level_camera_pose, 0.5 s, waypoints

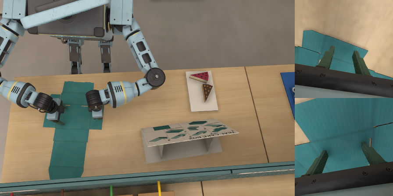R -397 1334 424, 21 98 -1, 3 0 100, 85. L -195 1298 427, 0 100 0, 12 0 -99, 46. Base. Camera 2090, 5 93 37, 100 -5 0
R401833356521598499503500600085 L451825357500600500512500401046 B500500500

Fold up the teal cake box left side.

R401836356521598498504501600085 L448826360498600500541501409110
